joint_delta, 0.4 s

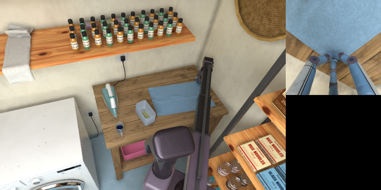R joints -10 275 271 0 -90 -45, 1020 177 17, 1 0 -100, 57 82 1, 8, tips 0 -7 147, 6 4 147, -18 10 148. Torso joints 622. Camera -288 156 1250, 59 25 -77, 44 -90 4

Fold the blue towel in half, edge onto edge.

R501502502504486499492t500507500i497498500m511494498
